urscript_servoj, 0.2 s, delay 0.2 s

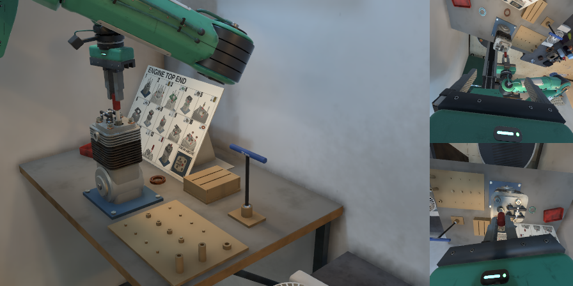R joints 55 38 -76 129 63 -100 85, 391 -116 292, 0 0 -100, -2 100 0, 17. L joints 112 -4 -119 50 -27 103 -135, 603 -61 559, -55 -7 -83, -1 -100 9, 110. Torso joints 819. Base. Camera -347 -987 610, 74 56 -38, 60 -80 -1
servoj([0.9523, 0.6546, -1.3246, 2.2581, 1.0938, -1.7502, 1.4756]) # right
rq_move(215) # right
servoj([1.9498, -0.0613, -2.0753, 0.8785, -0.4721, 1.7983, -2.3550]) # left
rq_move(0) # left
set_torso([0.819])
set_base([0.000, 0.000, 0.0000])

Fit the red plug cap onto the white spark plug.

servoj([0.9437, 0.6551, -1.3314, 2.2521, 1.0807, -1.7424, 1.4710]) # right
rq_move(224) # right
servoj([1.9489, -0.0623, -2.0755, 0.8759, -0.4723, 1.7995, -2.3558]) # left
set_base([0.000, 0.000, 0.0001])
